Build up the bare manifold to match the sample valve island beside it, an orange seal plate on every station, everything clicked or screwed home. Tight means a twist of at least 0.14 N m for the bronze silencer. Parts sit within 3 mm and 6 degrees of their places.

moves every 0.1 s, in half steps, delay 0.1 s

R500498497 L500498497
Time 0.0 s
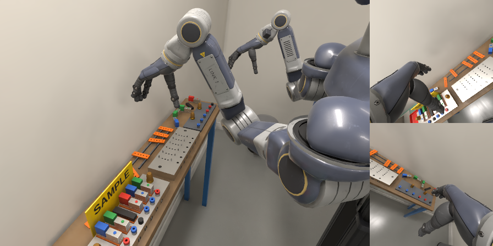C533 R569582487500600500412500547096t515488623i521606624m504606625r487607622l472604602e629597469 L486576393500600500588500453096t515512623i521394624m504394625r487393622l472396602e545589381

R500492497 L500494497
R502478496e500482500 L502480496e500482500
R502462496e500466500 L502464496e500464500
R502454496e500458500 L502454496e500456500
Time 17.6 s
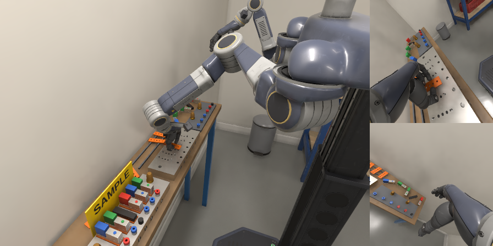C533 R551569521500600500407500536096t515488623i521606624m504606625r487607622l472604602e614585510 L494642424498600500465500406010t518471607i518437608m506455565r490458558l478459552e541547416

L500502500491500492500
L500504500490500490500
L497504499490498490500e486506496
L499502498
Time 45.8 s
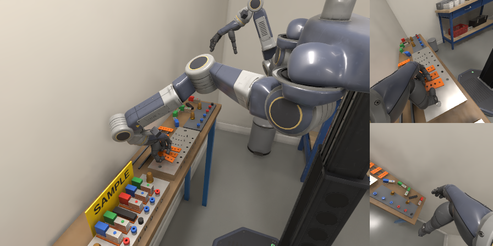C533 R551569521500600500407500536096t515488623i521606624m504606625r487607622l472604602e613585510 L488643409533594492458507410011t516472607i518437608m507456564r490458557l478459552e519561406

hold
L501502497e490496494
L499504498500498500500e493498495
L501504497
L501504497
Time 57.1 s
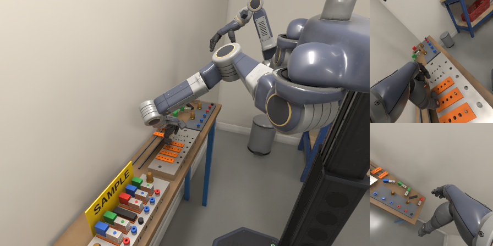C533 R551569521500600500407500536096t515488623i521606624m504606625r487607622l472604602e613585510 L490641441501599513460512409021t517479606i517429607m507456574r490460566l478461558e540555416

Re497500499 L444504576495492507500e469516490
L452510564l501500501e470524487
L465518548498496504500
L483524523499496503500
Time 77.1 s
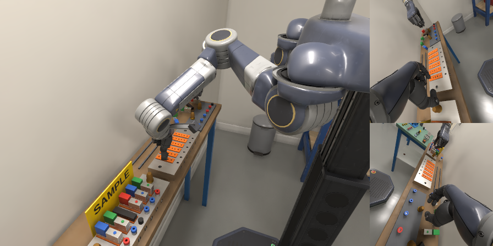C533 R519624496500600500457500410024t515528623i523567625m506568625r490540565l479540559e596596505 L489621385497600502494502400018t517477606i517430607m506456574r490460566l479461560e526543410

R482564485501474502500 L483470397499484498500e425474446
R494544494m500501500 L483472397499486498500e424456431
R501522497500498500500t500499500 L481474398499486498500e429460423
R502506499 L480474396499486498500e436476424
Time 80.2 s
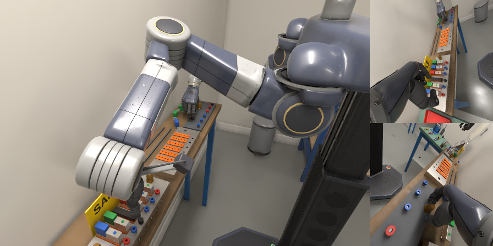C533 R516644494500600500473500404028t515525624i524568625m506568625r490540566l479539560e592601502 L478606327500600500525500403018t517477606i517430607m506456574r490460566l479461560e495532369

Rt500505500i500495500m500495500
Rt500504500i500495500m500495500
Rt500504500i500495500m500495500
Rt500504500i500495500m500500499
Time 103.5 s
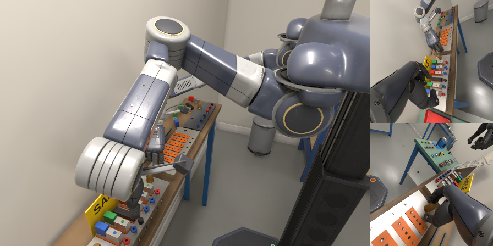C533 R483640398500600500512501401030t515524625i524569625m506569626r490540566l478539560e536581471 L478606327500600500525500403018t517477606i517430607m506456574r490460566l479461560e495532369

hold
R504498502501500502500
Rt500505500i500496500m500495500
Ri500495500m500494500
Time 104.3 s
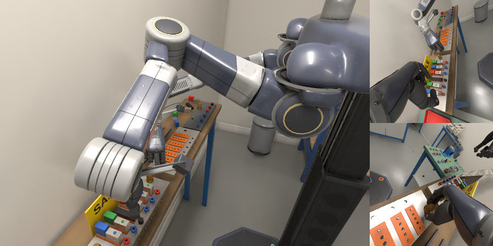C533 R483641398499600500516500401017t515530625i524562626m506562626r490540566l478539560e536582471 L478606327500600500525500403018t517477606i517430607m506456574r490460566l479461560e495532369

R504502502500506500500t500500499i500494500m500499499
R504504502502538499500t500506498i499498499m500496498e515500531
R503504505502574499500t501512497i499497498m500494497r500500497l501501498
R501500506501584502500t502517495i499496497m500492496
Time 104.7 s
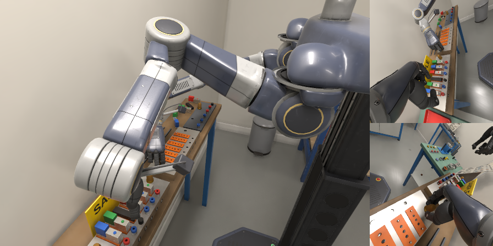C533 R483641398500600501496501400014t515530624i524559626m506561626r490540566l478539559e539582477 L478606327500600500525500403018t517477606i517430607m506456574r490460566l479461560e495532369

R503500505498578501500i499494498m500491496r500500497l501501497
R502500503498572501500t502514496m500489496r500500497
R504500502500570500500t502513496r500500497l500500498
R504502502500568500500r500500497l500500498
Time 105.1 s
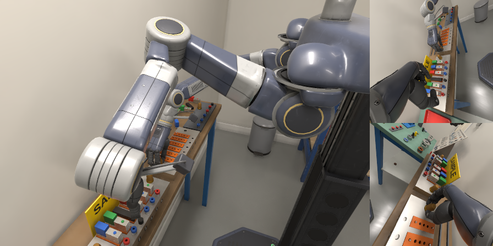C533 R483641398500600500437500423013t515533624i524560625m507562626r490540561l479540556e541579484 L478606327500600500525500403018t517477606i517430607m506456574r490460566l479461560e495532369

R504502502500568500500
R504502502500574500500t501513496r500501497l500501498
R504502502500586500500
R504502502500596500500e483538438
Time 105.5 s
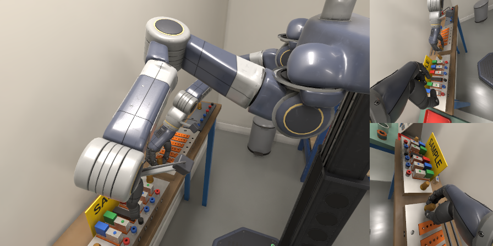C533 R483641398500600500408500461013t516532624i524560625m507562626r490541559l479541554e541585479 L478606327500600500525500403018t517477606i517430607m506456574r490460566l479461560e495532369

R504502502502604499500r500501498l500501498
R502500503502610499500e470522402
R502500503500612500500
R502500503500612500500r499501499l500500499e477508391
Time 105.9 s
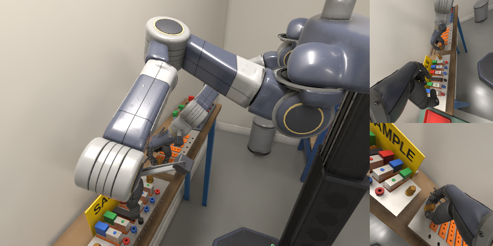C533 R483641398500600500408500538013t516532624i524560625m507561626r490542557l478542552e536590459 L478606327500600500525500403018t517477606i517430607m506456574r490460566l479461560e495532369

R502500503502610499500
R502500503502610499500
R504500502500608500500e494482397
R504498502498600501500
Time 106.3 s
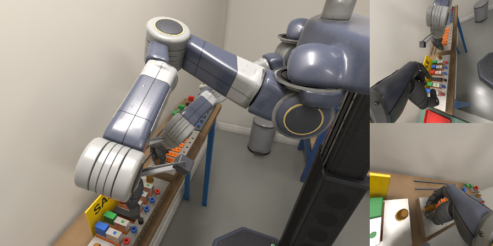C533 R483641398500600500467500595013t515531624i524559625m507560626r490542556l478542551e533589436 L478606327500600500525500403018t517477606i517430607m506456574r490460566l479461560e495532369

R504498502500562500500
R504500502500522500500
Rt502513496i499497498m499492496r500501500
Rt502512497i499497499
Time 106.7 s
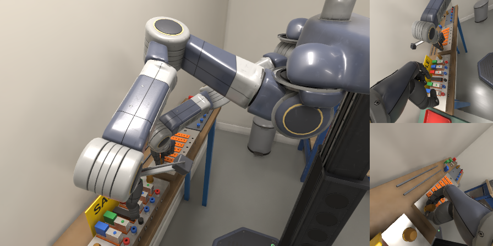C533 R483641398500600500505500600014t515531624i524559625m507560626r490542556l478542551e533586428 L478606327500600500525500403018t517477606i517430607m506456574r490460566l479461560e495532369

R504498502t501509497i499498499m499494497
Rt500503499i500499500m500498499
R504496502t499499500i501500500m501501500r500499500
R505494504t499498500i500502500m501503500
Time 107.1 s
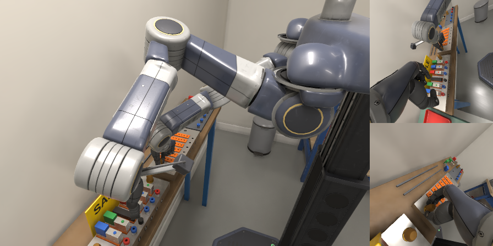C533 R483641398500600500505500600015t516530624i524560625m506560626r490543556l478542551e533586429 L478606327500600500525500403018t517477606i517430607m506456574r490460566l479461560e495532369

R505494504500492500500t499497500i500503500m500504500
R504496502500454500500t500496500i500504500m500505500
R501498502500412500500t500494500i500507500m500508500r500499504l501499504e500518576
R501500502500394500500t500497500i499506500m500506500l500499503
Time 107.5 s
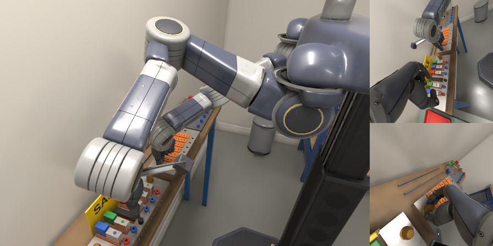C533 R483640398500600500481500598023t515526625i525564625m507565626r490542556l478542551e533589438 L478606327500600500525500403018t517477606i517430607m506456574r490460566l479461560e495532369

R505500501500392500500t500499500m499503500r500499507l501498506e507508602
R504500500500390500500l500499503
R503500498500390500500t500501500i500501500r500499504l500500503e518494607
R503498498500392500500r500500502l500500502
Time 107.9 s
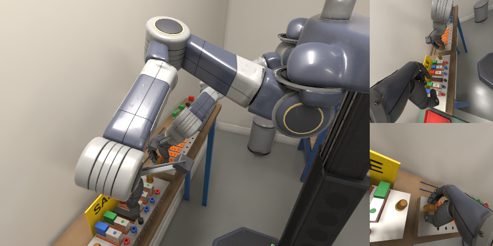C533 R483640398500600501414500551030t515524625i524569625m506570626r490541563l478540557e536590461 L478606327500600500525500403018t517477606i517430607m506456574r490460566l479461560e495532369

R503498501500392500500r500500502l501499502e530480600
R503498501497390499500l501500501
R503498501497394499500l501500501e519452577
R501496502498410501500l500500501
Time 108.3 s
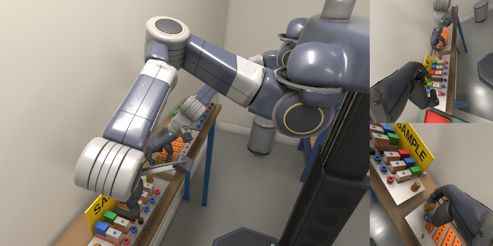C533 R484641398501600501404501471030t515524624i524569625m506570626r490540566l479539559e541583480 L478606327500600500525500403018t517477606i517430607m506456574r490460566l479461560e495532369

R498494504498426501500
R498496501497432499500
R498496501499434498500
R498496501500436500500
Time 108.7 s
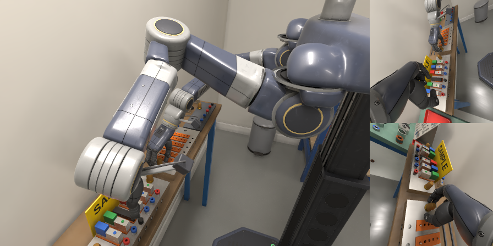C533 R484641399500600501436501423030t515524624i524569625m506570626r490540566l479539560e541577484 L478606327500600500525500403018t517477606i517430607m506456574r490460566l479461560e495532369

R499496498498434501500
R500498500500428500500e486516467
R501500502500418500500
R502498499497418499500
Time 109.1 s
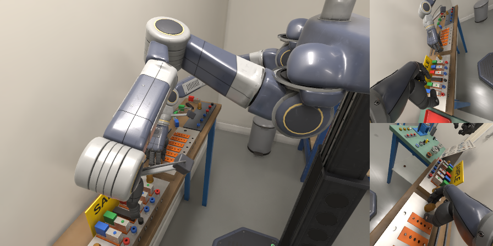C533 R483640399499600501484501401030t515524624i524569625m506570626r490540566l479539560e538580477 L478606327500600500525500403018t517477606i517430607m506456574r490460566l479461560e495532369

R505498497497448499500
R503496498500480500500
R503498501501496502500
R504498502
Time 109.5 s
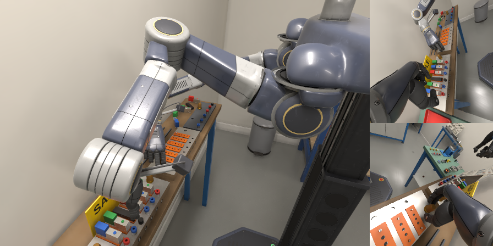C533 R483640398500600500516500401030t515524624i524569625m506570626r490540566l479539560e535581471 L478606327500600500525500403018t517477606i517430607m506456574r490460566l479461560e495532369

hold
Rt500505500i500496500m500495499
R501500502m500494499
R501502502t500505500i500495500m500494500
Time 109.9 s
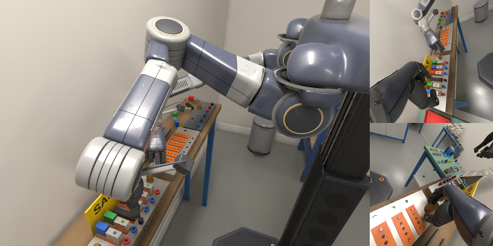C533 R483640398499600500516500401023t515528625i524566625m506566625r490540566l479539560e535581471 L478606327500600500525500403018t517477606i517430607m506456574r490460566l479461560e495532369

R503502501t500505500i500495500m500495500e496494498
R503502501i500495500m500495500
Rt500505500i500495500m500495500
R503502501500508500500t499500500i500497500m501500500
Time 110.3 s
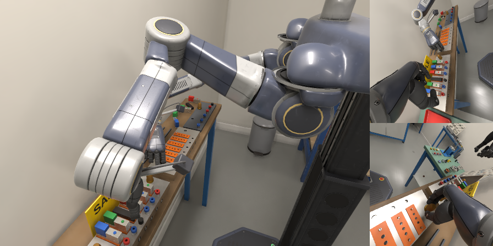C533 R483641398500600500516500401016t516531625i524562625m506562626r490540566l479539560e535580471 L478606327500600500525500403018t517477606i517430607m506456574r490460566l479461560e495532369

R502502503500540500500t500506498m500497498l500500499
R502502503500572500500t501512496i499497498m500495497r500500497l501500497
R504500502500582500500t502516495i499495498m499492497e525488552
R504500502500576500500r500500497l501501497
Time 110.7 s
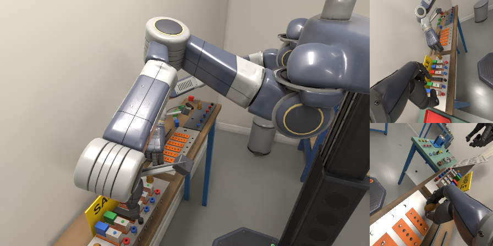C533 R483641398500600500479500402014t515532624i524561625m506562625r490540564l479539558e540580480 L478606327500600500525500403018t517477606i517430607m506456574r490460566l479461560e495532369

R503500501500570500500t502513496i499494498r500500497l501500498
R503500501500566500500i498493498l500500498e502486512
R504500502500564500500r500500497l500500498
R504500502500566500500
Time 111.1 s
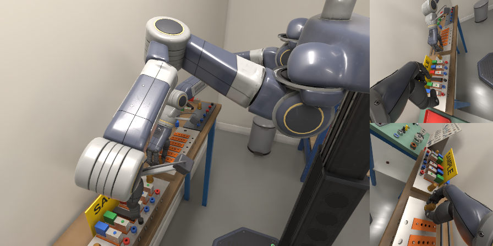C533 R483641398500600500433500426013t515533624i524561625m506562625r490540561l479539555e541576484 L478606327500600500525500403018t517477606i517430607m506456574r490460566l479461560e495532369

R503500501500572500500r500501497l500501498
R501500502500582500500
R501500502500590500500e484534447
R501500502500594500500r500501498l500501498
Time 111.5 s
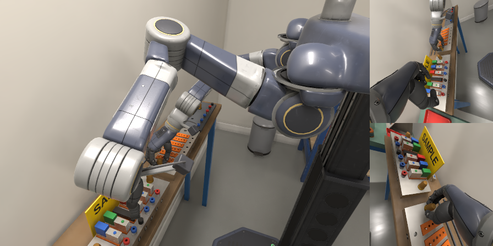C533 R483641398500600500403500474013t516533624i523561625m506562626r490541558l479540553e539583476 L478606327500600500525500403018t517477606i517430607m506456574r490460566l479461560e495532369

R501500502500598500500e474524418
R502500503502598499500
R500500504502598499500r499501499e478512404
R502500503500598500500i499494498m500494497
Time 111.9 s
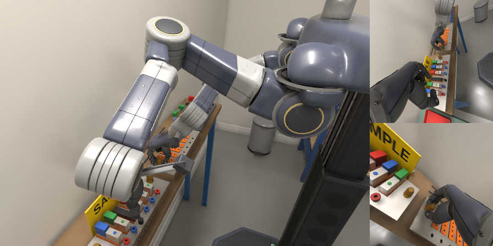C533 R483641398500600500411500546013t516532624i523561625m506561625r490542556l478541551e534587457 L478606327500600500525500403018t517477606i517430607m506456574r490460566l479461560e495532369

R502498503500598500500t500513496i499495498
R502498503500598500500t501514495r500501500e490494406
R503498505502598499500
R503498505500596500500
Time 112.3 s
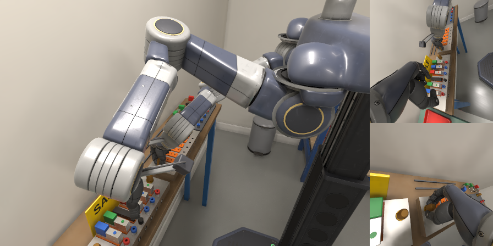C533 R483641398500600500466500594013t515532624i523560625m506561625r490543556l478541551e532587437 L478606327500600500525500403018t517477606i517430607m506456574r490460566l479461560e495532369

R505498504500566500500t501515496
R505498504500526500500
R505498504500506500500
hold
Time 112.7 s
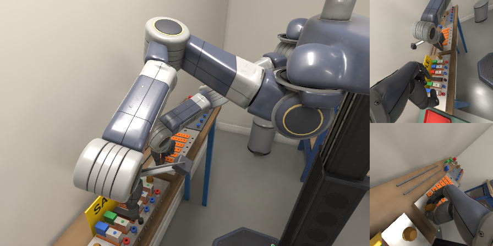C533 R483641398500600500505500600013t515532624i523560625m506561625r490543556l478541551e533585429 L478606327500600500525500403018t517477606i517430607m506456574r490460566l479461560e495532369

hold
R503496505t501513496m500495498
Rt500506498i500498499m500498499
R503494505t500499500i500501500m500501500
R503492505498490501500t500498500i500502500m500502500
R500494504498454501500t500498500i500503500m500504500e495506544
